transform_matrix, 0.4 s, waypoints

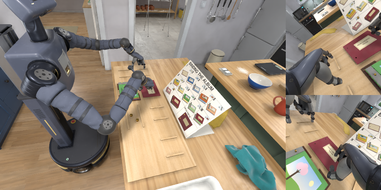R 586 -45 69, -6 19 -98, 90 43 3, 21, tips 17 22 106, 17 72 107, 7 44 74, -10 40 66, -22 39 59. L 586 180 93, 0 -15 -99, -100 7 -1, 54, tips 15 0 125, 16 -94 126, 6 -44 74, -10 -41 66, -22 -39 60. Base. Camera 369 -740 725, 21 68 -71, 97 -22 7
right matrix: -0.430 0.901 -0.063 0.586 0.881 0.434 0.190 -0.045 0.199 0.026 -0.980 0.069; gripper: 0.021; thumb: 0.017 0.022 0.106; index: 0.017 0.072 0.107; middle: 0.007 0.044 0.074; ring: -0.010 0.040 0.066; little: -0.022 0.039 0.059
left matrix: -0.072 -0.997 -0.003 0.586 -0.986 0.072 -0.153 0.180 0.152 -0.008 -0.988 0.093; gripper: 0.054; thumb: 0.015 0.000 0.125; index: 0.016 -0.094 0.126; middle: 0.006 -0.044 0.074; ring: -0.010 -0.041 0.066; little: -0.022 -0.039 0.060
base: 0.000 0.000 0.000

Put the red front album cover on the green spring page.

right matrix: -0.006 1.000 0.004 0.637 0.978 0.005 0.208 -0.104 0.208 0.005 -0.978 0.058; index: 0.016 0.072 0.107; middle: 0.007 0.044 0.073; ring: -0.010 0.040 0.065
left matrix: 0.007 -1.000 0.002 0.636 -0.979 -0.007 -0.204 0.118 0.204 -0.001 -0.979 0.061; thumb: 0.015 0.001 0.124; little: -0.021 -0.039 0.060
